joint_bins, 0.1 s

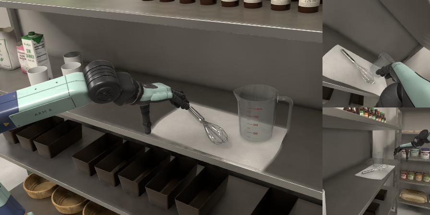R joints 29 -31 34 107 42 49 -31, 368 211 153, 28 14 -95, 85 44 31, 96, tips 15 -13 123, 21 102 125, 4 106 125, -13 107 121, -27 101 104. Camera 245 -662 640, 12 88 -46, 98 -17 -8

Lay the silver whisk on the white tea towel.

done
